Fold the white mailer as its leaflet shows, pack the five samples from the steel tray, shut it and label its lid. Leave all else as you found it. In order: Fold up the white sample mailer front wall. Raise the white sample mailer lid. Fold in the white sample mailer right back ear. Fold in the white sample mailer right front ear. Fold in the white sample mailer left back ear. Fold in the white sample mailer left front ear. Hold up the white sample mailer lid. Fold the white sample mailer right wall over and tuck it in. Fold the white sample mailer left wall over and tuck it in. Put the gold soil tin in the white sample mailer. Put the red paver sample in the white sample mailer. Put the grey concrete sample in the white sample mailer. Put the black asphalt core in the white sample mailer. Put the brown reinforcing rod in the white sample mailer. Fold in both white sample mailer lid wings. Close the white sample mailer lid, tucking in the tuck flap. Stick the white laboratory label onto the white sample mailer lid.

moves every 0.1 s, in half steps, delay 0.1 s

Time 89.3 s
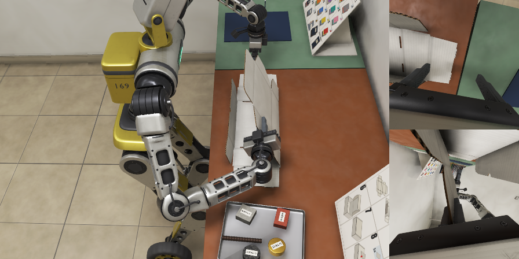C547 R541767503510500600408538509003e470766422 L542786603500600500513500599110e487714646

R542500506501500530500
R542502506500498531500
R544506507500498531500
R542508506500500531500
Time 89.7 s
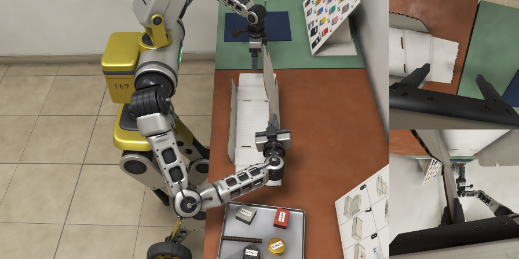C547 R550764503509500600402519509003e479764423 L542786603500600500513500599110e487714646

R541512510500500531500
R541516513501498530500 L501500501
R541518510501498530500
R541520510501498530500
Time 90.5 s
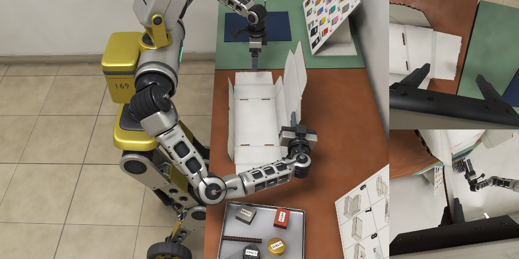C547 R568766505507501600403478507003e496760431 L542786603500600500513500599110e487714646

hold
hold
R496506504500500500522
R496506504501500499540
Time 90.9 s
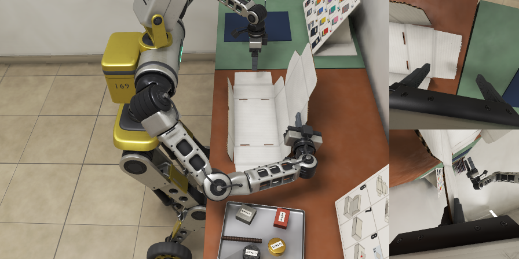C547 R570767505507501600404473507003e497760432 L542786603500600500513500599110e487714646

R496504504501500499540
R497494503501500499515
hold
hold
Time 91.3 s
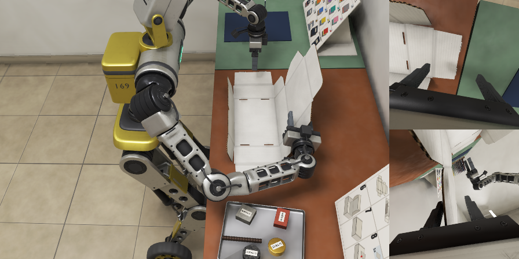C547 R569767506507500600404473507050e496760432 L542786603500600500513500599110e487714646

hold
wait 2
R499500470 L499504484500498500500
R497500443 L495506469
R496500431 L493506462500498500500
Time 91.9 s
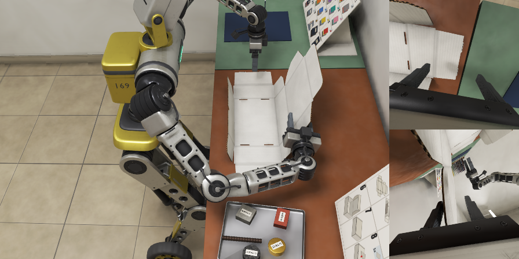C547 R569767500507500600404473507050e495760429 L542786600500600500512500599110e488715646

R495500435501500499503 L493508465
R495502441499498496500 L493508465500498500500
R495504449496496493491 L493506465500498500500
R497508466493494484500 L495506463500498500500
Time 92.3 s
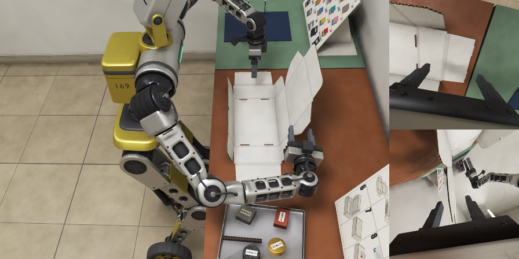C547 R568767487506501600403476506053e493757425 L540788592500600500511500599110e492718644

R499516484489490477486 L495506463500498500500e524504487
R497518494486488472500 L495506463500498500500
R497520494486488472495 L495506463500498500500
R497520492485488473500 L493508465499498501500
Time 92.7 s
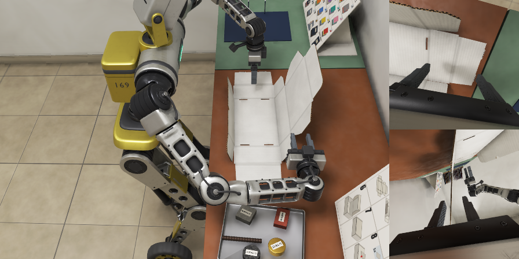C547 R567771484499510599400496500034e496754425 L539789584500600500509500600110e497719641

R497520492485488473495 L495508466500498500500
R497518492486488472500 L493508465500498500500
R500520492486488472495 L493506462500498500500
R500518492486490472500 L495506463500498500500
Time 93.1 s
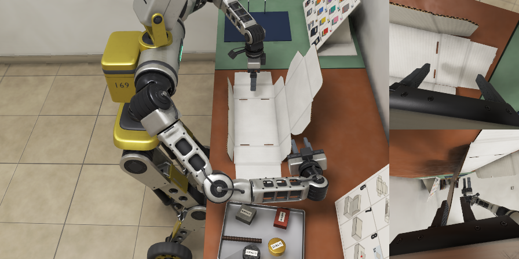C547 R567775482494522597402516490024e499752426 L538791576500600500508500600110e502722637

R500518492485490473495 L495506466500498500500
R499520490485488473500 L493508465500496500500
R500518492486488472496 L493508465
R501520490486488472500 L495510469
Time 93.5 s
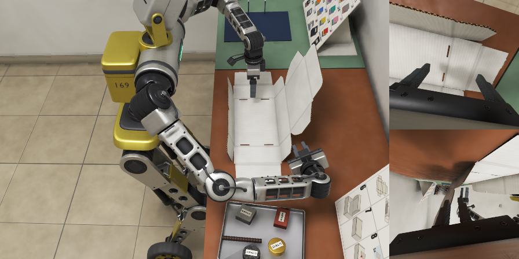C547 R567780480492535593410537478015e500751425 L536792568500600501505499600110e507726633

R500520489486488472495 L497512475e518506485
R499520490485490473500 L499514479
R501518493485488473500 L500514480
R500518500489484474500 L499514482
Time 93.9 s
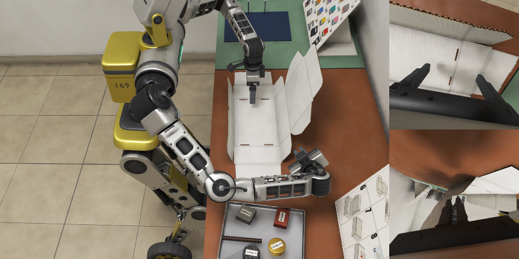C547 R567784478492546588420550467010e500750424 L536795563500600501506499600110e510728630

R497520508490478479500 L499516479
R496522513489476480500 L500516480
R497520514490476479497 L500516480
R497520514490476479500 L499514482
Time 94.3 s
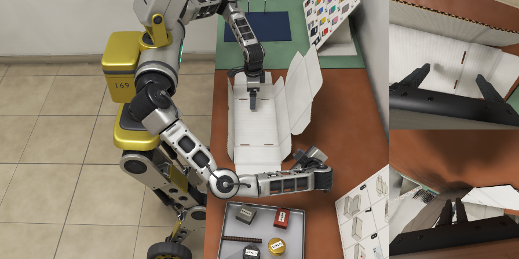C547 R566788480485554583436559450004e503749426 L536799559500600500505500600110e513731626

R497520514490476479495 L499514482
R499520513492476480500 L500512492
R497520511490476482500 L500510497
R497520514490478482500 L500508500
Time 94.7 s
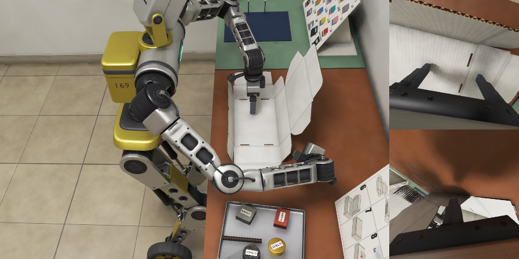C547 R566792483480562575456563436000e506748430 L535801557500600501505499600110e514732624

R497520514493482484500 L500506500
R496518516496490490500 L500506500
R496518518 L500508500
R496520518 L500508500
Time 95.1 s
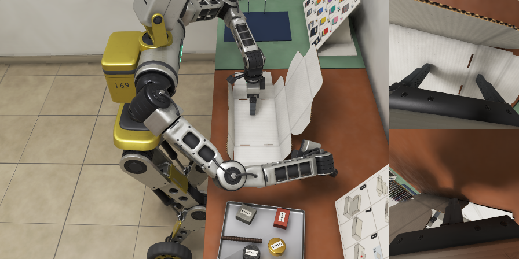C547 R565796487478567571467564430000e507749432 L535803557500600500506500600110e514733624

R496518516 L500506500
R496510510 L500504500
R499504504
hold
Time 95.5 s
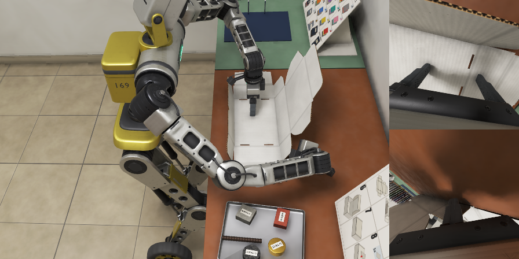C547 R564799489478567571467563430000e507750433 L535804557500600500506500600110e514734624

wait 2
L500506500
L500512500
L500516500
L500520500
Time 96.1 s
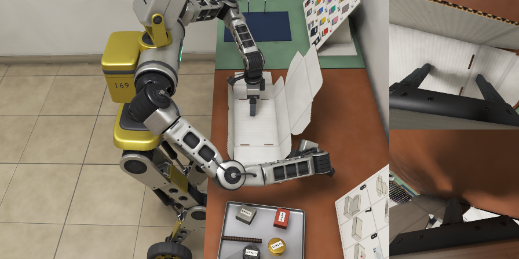C547 R564799489479567571467563430000e507750433 L535804557500600500506500600109e514734624

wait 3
L500522500
hold
hold
R494498500500500497500
R483494500501498496500 L500520500
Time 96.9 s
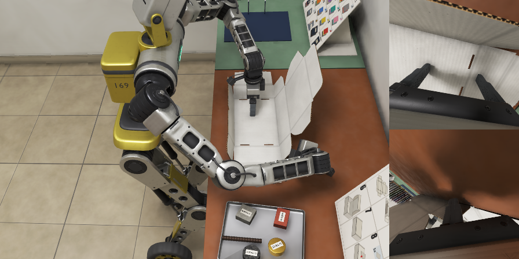C547 R564799489479567571467564430000e506751432 L535804557500600500506500600109e514734624

R477492500501498496500
R477494500500498494500
R480496500500498492500
R480496503503496489500
